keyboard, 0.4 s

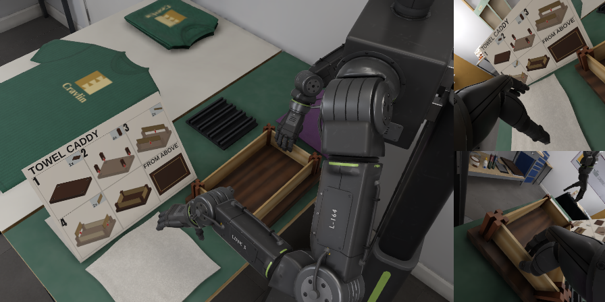R 205 1025 955, 2 100 3, -54 4 -84, 16, tips 13 25 105, 18 53 105, 4 53 106, -11 53 102, -23 55 92. L -102 955 608, 0 100 0, 89 0 -46, 81, tips 13 11 103, 17 -88 105, 4 -90 105, -11 -90 102, -23 -88 86. Base. Camera 1106, 0 74 67, 100 0 0

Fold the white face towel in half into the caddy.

R> r46 x1
